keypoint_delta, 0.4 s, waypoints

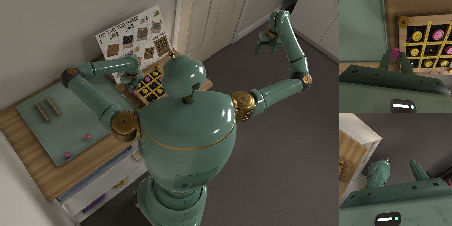R 538 1092 1056, 0 100 1, 100 0 6, 75. L -125 1285 939, 0 100 0, 89 0 45, 27. Base. Camera 1386, 5 85 53, 100 -5 0

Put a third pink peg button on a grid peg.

R500500500500500500500500500 L585499554495500498505500503 B500500500
